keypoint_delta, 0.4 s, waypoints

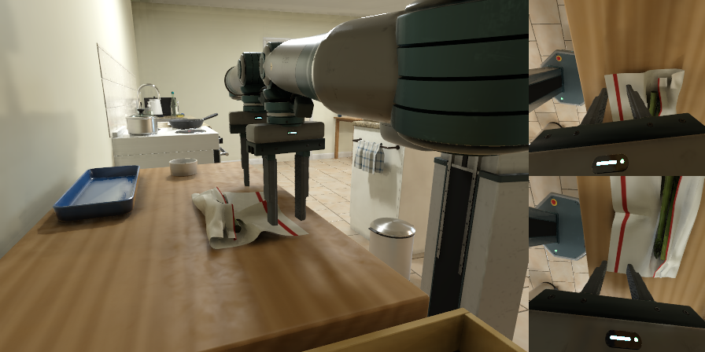R -18 196 742, 0 100 0, -99 0 -15, 46. L 37 208 536, 1 100 0, -92 1 -38, 45. Base. Camera 235, 0 24 97, 100 2 0

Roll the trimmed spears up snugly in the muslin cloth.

R504519489504499501495499499 L500507501 B500500500
